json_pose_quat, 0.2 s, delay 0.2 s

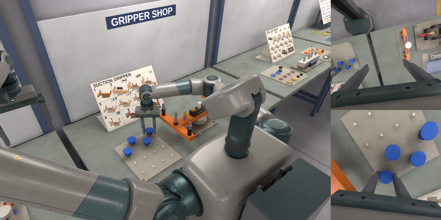R 657 -52 33, 0 -1 -100, 57 82 -1, 48. L 544 472 375, 0 0 -100, 0 100 0, 128. Base. Camera -194 397 887, 67 -44 -59, -56 -83 -2
{"right": {"position": [0.657, -0.052, 0.033], "rotation": [0.001, -0.296, -0.955, 0.004], "gripper": 0.048}, "left": {"position": [0.544, 0.472, 0.375], "rotation": [0.000, -0.001, 1.000, -0.001], "gripper": 0.128}, "base": [0.000, 0.000, 0.000]}

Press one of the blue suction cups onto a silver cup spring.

{"right": {"position": [0.657, -0.053, 0.095], "rotation": [0.000, -0.312, -0.950, 0.001], "gripper": 0.038}, "left": {"rotation": [0.000, -0.001, 1.000, 0.000]}}
